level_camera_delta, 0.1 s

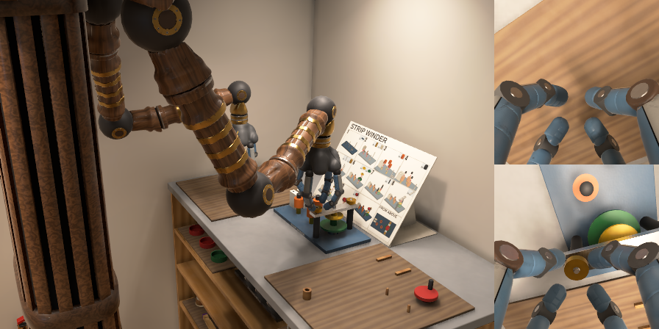R 205 693 1471, 0 100 0, 82 0 -57, 42, tips 0 -31 179, 31 0 179, 0 31 179, -31 0 179. L -31 719 1786, 0 100 0, -75 0 -66, 33, tips 0 26 178, 27 0 179, 0 -26 178, -27 0 179. Base. Camera 826, 0 36 93, 100 1 0

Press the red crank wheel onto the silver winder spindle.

R501500500500453500501t500500500i500500500m500500500r500501499 L500500500t500500500i500500501m500500500r501500500 B500500500
